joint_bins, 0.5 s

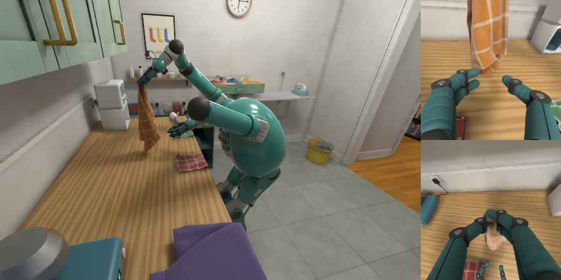R joints 157 51 -78 84 -94 87 -23, 583 -19 1267, 74 10 -66, 6 -99 -9, 0, tips 0 -5 146, 12 -1 146, -12 5 147. L joints 139 44 -92 143 -139 101 32, 460 -3 1013, 91 -17 -38, -19 -98 0, 40, tips 0 29 146, 12 -28 147, -12 -28 146. Torso joints 373. Base. Camera 553 959 1433, -28 -85 -44, -95 30 3

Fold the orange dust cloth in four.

128 128 128 128 128 128 128 1 128 128 128 128 128 128 128 128 128 128 128 128 128 128 128 128 81 128 128 128 128 128 128 128 128 128 128 128 128 128
